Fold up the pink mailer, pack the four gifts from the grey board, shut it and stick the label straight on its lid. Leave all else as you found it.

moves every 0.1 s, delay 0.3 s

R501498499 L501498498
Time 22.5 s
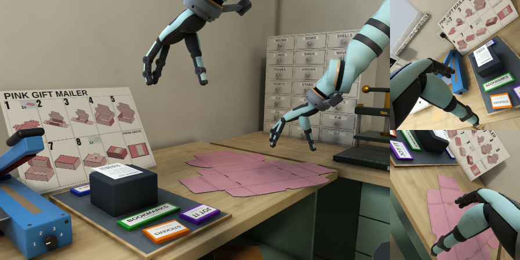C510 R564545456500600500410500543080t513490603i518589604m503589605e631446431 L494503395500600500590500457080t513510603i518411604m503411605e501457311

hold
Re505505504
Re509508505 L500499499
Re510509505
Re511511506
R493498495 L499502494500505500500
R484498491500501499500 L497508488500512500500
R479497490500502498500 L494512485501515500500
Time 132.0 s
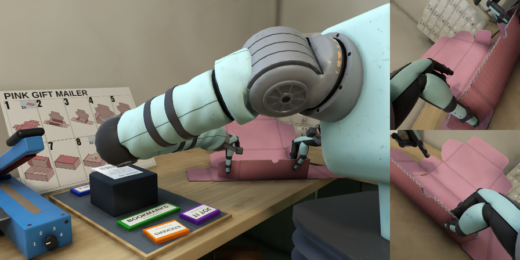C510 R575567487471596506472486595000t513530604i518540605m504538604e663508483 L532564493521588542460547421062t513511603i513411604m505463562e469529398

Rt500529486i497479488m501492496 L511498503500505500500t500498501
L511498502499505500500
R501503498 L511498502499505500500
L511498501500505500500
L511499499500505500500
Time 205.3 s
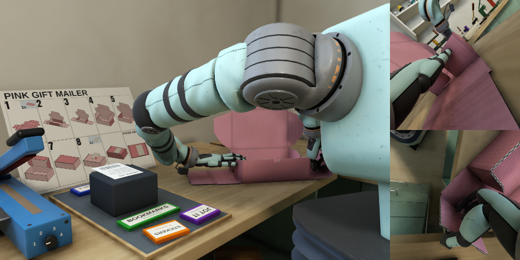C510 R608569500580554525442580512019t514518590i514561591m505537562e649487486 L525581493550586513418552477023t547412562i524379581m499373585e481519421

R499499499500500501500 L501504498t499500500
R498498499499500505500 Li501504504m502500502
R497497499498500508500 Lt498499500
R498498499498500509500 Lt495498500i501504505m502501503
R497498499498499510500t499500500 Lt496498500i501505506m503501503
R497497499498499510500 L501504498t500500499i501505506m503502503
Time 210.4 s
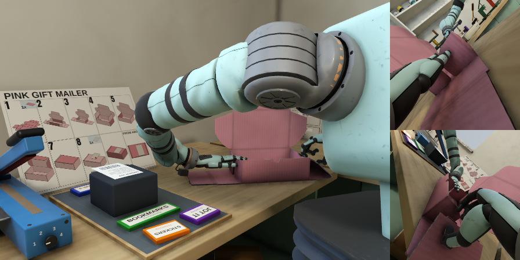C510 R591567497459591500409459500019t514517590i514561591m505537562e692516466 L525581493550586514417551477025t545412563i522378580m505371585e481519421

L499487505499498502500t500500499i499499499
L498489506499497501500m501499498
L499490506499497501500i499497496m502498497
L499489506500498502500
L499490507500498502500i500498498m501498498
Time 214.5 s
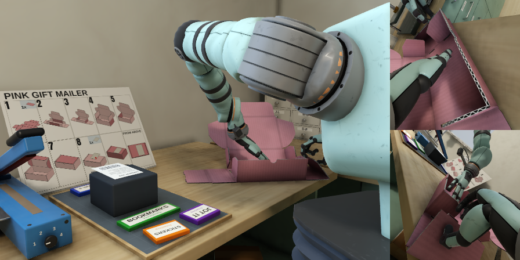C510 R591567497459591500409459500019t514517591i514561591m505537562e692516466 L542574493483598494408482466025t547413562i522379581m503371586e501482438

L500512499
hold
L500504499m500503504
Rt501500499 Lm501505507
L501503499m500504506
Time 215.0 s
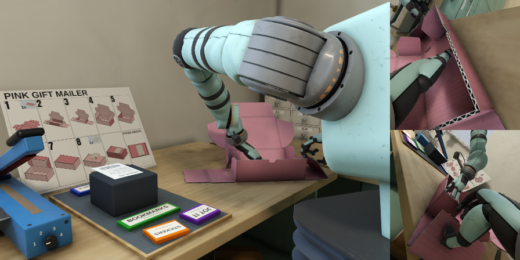C510 R591567496459591500409459500019t513517591i514561591m505537562e692516466 L542579493485599495407484466028t547413562i522379580m503367580e500487439

L501504498i500502502m500505506
Rt500501500 Lm500506508
Lm500507508
Lm500507509
Rt500500501 L500504498i500502502m500508510
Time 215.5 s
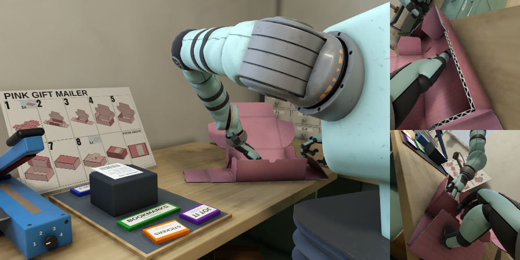C510 R591567496459591500409459500019t514517590i514561591m505537562e692516466 L542579493486599496407485466028t547413562i522379580m504367580e500487439

Lm500509510
Li500502502m500510511
Li500502503
Lm501511511
L499505498
R500498500 Lm501513513
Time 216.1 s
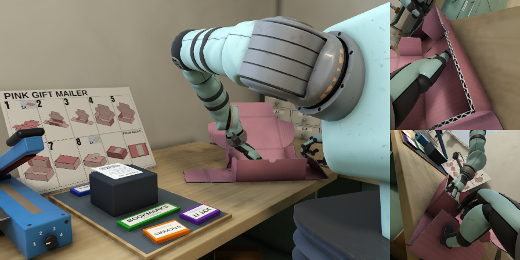C510 R591567496459591500409459500019t514517591i514561591m505537562e692516466 L543579493486599496407486466027t547413562i522380581m503368581e500487438

R505493500500501500500 Li501501501m501514514
R511488501500501501500 Lm501515515
R512486500500501501500
R512486500500502501500 Lm500515515
R512487500500504501500 Lm500515515
R513488499499505501500
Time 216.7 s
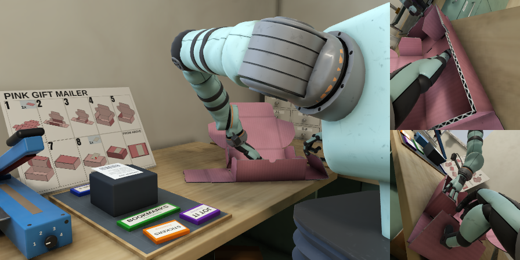C510 R595564497458591501409458501019t514517591i514561591m505537562e695513464 L543579493487599496407486466026t547413562i523380582m504369582e500487438

R513489500500506501500 Lm501516516
R512490500500506500500
R512489499500506500500 Li500500499m501514514
R511489499500505501500 Lm501516515
R506493499500503501500 Lm500516516
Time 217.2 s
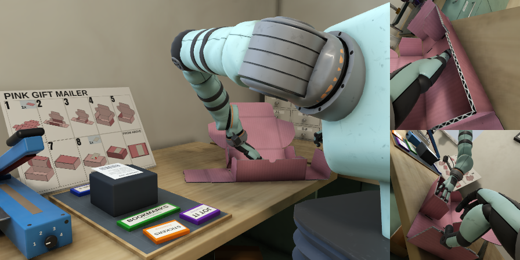C510 R602557497457590505410456509019t514517591i514561591m505537562e702506458 L543579493487599496407486466026t547413562i523380582m504369583e500487438

Lm500517516
Lm501517517
hold
R501499499500501500500t500497500i500503500 Lm501518517
R508501493500504500500t497492500i499508500 Lm500517516
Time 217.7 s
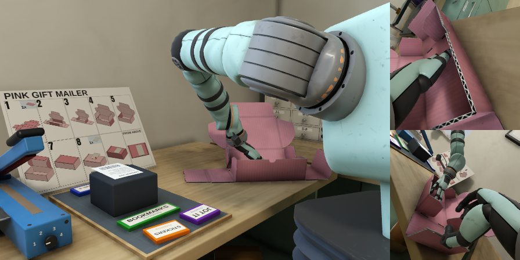C510 R606554497456590508412456515019t514517591i514561591m505537562e704503455 L543579493487599496407487466026t547413562i523380581m504369583e499487438

R515504486500507501500t499487506i499513507 L499505498
R518505485501509502500t499485511i499516513
R518505486501509502500t501484512i500517512
R518505485500508503500t500484507i501512506 Lm500517515
R518505485500508503500t501489502i501506501
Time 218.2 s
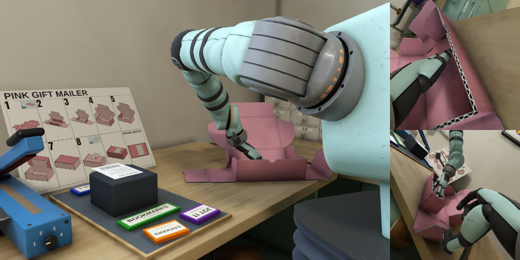C510 R612556493456589512414454523037t513506596i512575599m505537562e709500449 L543579493487599497407487466025t547413562i523380581m504370584e500487438

R519505485501509502500t500494500i500504499
R518506486501509502500 L497506497m500519516
R508513487501509502500
R496520489501509502500
R491521491501509502500 L497506498m501519516
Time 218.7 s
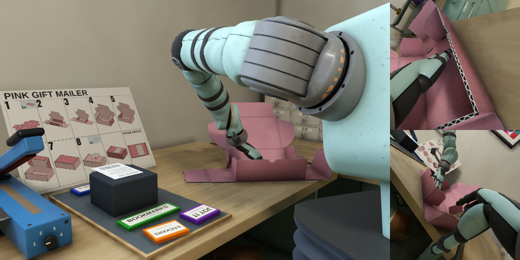C510 R622559485454586521422450536060t513490603i513589604m505537562e717504432 L543579493487599496407487466025t547413562i523380581m503370584e499487438

R491521491502509502500
R492520490502509502500 Lm501520516
R493520490501508502500 L498505497
R494520493501506501500e494527490 Lm501520517
R495519497501503501500e493523493 Lm501521517
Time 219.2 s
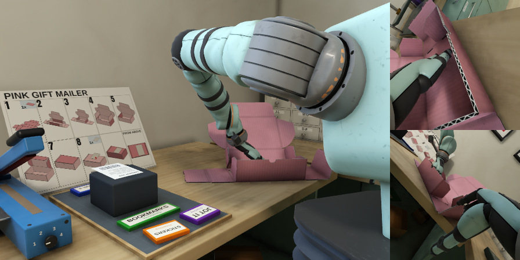C510 R619571480455583532432445548061t513490603i513589604m505537562e716519426 L543578493487599496407487466025t547413562i523380581m504371585e500487438

R495519499500502501500e493522493
R495519500500502500500e492522493
R495518501500502500500
R496516501500502500500
R497509500 Lm501521517
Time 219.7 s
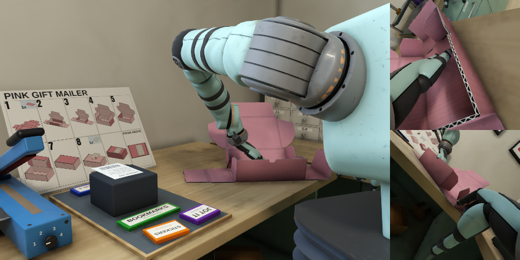C510 R617583479456582536437443552061t513490603i513589604m505537562e712533421 L543578493487599496407486466025t547413562i523380581m503371585e500487438

hold
hold
R500499500 Lm501521518
hold
hold
R497501501 Lm501521517
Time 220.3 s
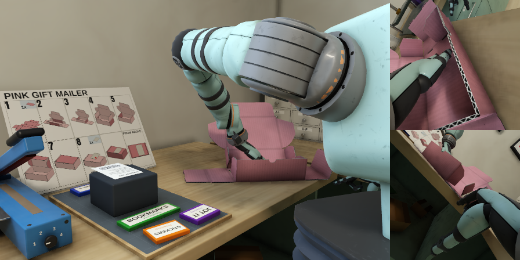C510 R616587479456582537438443553061t513490603i513589604m505537562e710538419 L543578493487599496407486466025t547413562i523380581m504371585e500487438

R494502503 Lm501520517
R494502504
R494502504 Lm501520516
R493501505
R493499505 L497506497
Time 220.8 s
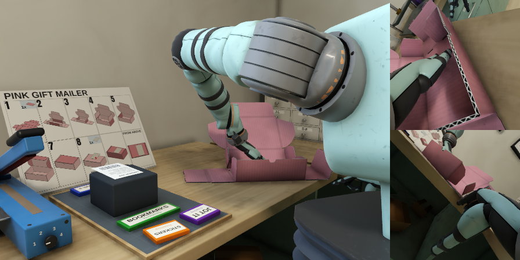C510 R614589480456582537438443553061t513490603i513589604m505537562e709540421 L543578493487599496407486466025t547413562i523380581m504371586e500487438

R493498505
R493498505
hold
hold
hold
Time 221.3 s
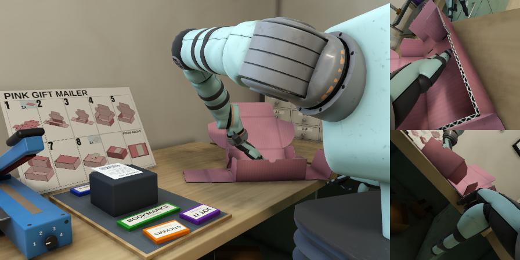C510 R610589484456582537438443553061t513490603i513589604m505537562e706541426 L543578493487599496407486466025t547413562i523380581m504371586e500487438

R499499500
R499498500
R499495500
R498492499 Lm501519516
R498491500
R498490501
R497490501
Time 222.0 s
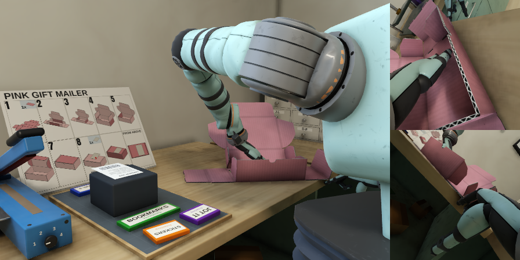C510 R610588484456582537438443553061t513490603i513589604m505537562e707540427 L543578493487599496407486466025t547413562i523380581m504371586e500487438

R496491502 Lm501519516
R496492502
R496492502
R495492504500498500500i501504498
R495492506500496499500i501505498 Lm502519515
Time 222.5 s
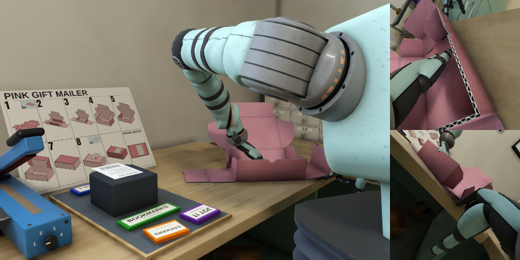C510 R609583484456582537438443553059t513490603i513586605m505537562e708537430 L543578493487599496407486466025t547413562i523380581m503371586e500487438

R495492507499495499500
R495492507499494499500i500506498
R495492507499494499500
R496492505499495499500i499503499 Lm501520516
R497493504499496498500
